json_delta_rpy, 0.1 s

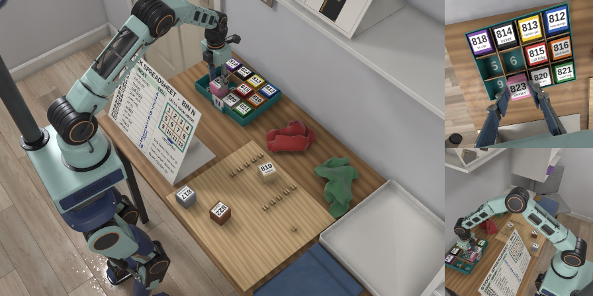R 592 141 901, 0 0 -100, 16 -99 0, 48. Base. Camera -92 -991 2251, 31 51 -80, 83 -56 -4

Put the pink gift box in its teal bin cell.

{"arm": {"position": {"x": -0.1, "y": 0.0, "z": -2.3}, "grip": 0.32}}
